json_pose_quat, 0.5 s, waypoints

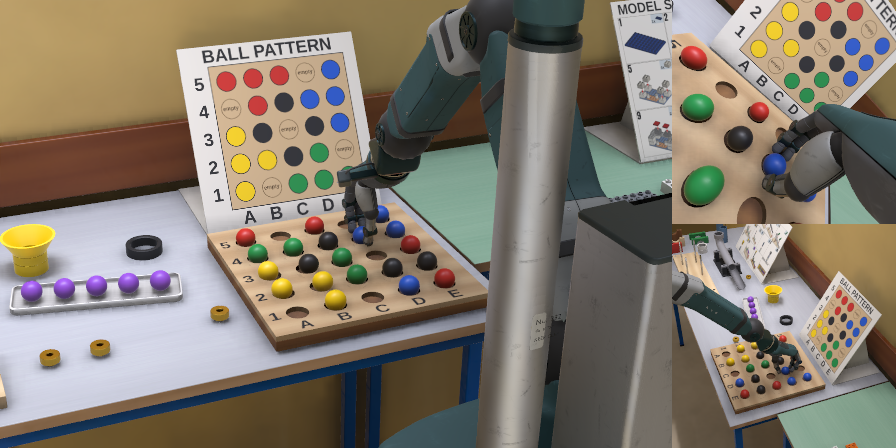R 669 -67 803, 2 -1 -100, 99 -13 2, 28, tips 15 23 124, 24 66 126, 7 67 125. Base. Camera -686 645 1570, 80 -40 -44, -44 -90 1
{"arm": {"position": [0.669, -0.067, 0.803], "rotation": [0.010, 0.752, 0.659, 0.007], "gripper": 0.028, "thumb": [0.015, 0.023, 0.124], "index": [0.024, 0.066, 0.126], "middle": [0.007, 0.067, 0.125]}, "base": [0.000, 0.000, 0.000]}

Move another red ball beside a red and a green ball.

{"arm": {"position": [0.640, -0.092, 0.833], "rotation": [0.010, 0.752, 0.659, 0.006], "gripper": 0.041, "thumb": [0.015, 0.018, 0.125], "index": [0.024, 0.075, 0.126], "middle": [0.007, 0.075, 0.125]}}
